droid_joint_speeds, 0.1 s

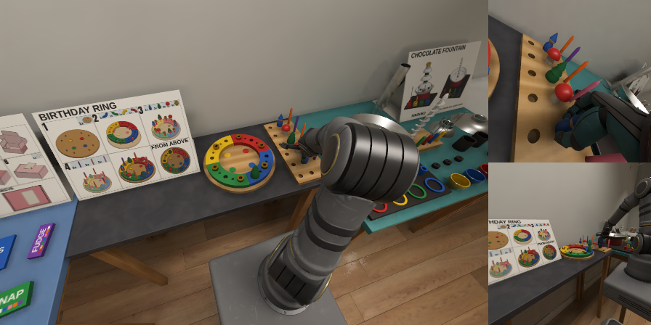R joints 60 11 28 126 -62 15 70, 404 -247 35, 0 0 -100, 66 -75 0, 21, tips 13 21 104, 17 55 105, 3 55 105. Torso joints 450. Base. Camera 11 134 617, 60 -20 -78, -32 -95 0

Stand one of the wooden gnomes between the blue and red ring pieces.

[0.00, 0.00, 0.00, 0.00, 0.00, 0.00, 0.00, 0.93, -0.008, 0.013, -0.007, 0.003, -0.016, -0.001, -0.001, -0.014, -0.003, 0.000, 0.000, 0.000, 0.00]
